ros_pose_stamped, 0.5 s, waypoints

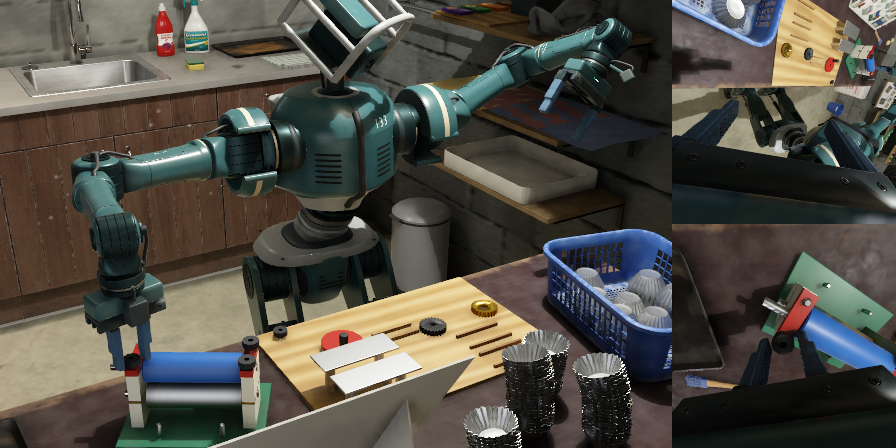R 443 -549 146, 1 0 -100, -28 96 0, 34. L 264 420 346, 10 -61 -79, -2 -79 61, 110. Base. Camera 1522 -715 851, -82 39 -42, 43 90 0
right_pose: {position: {x: 0.4434, y: -0.5493, z: 0.1464}, orientation: {x: -0.140, y: 0.990, z: 0.000, w: 0.003}}
right_gripper: {position: 0.0342}
left_pose: {position: {x: 0.2641, y: 0.4197, z: 0.3457}, orientation: {x: 0.945, y: 0.006, z: 0.050, w: 0.323}}
left_gripper: {position: 0.1100}
base: {forward: 0.0000, left: 0.0000, turn_left: 0.000}

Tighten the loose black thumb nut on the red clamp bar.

right_pose: {position: {x: 0.4436, y: -0.5496, z: 0.1470}, orientation: {x: -0.435, y: 0.900, z: 0.002, w: 0.003}}
left_pose: {position: {x: 0.2646, y: 0.4202, z: 0.3460}, orientation: {x: 0.946, y: 0.002, z: 0.048, w: 0.322}}
base: {forward: 0.0001, left: 0.0000, turn_left: -0.001}
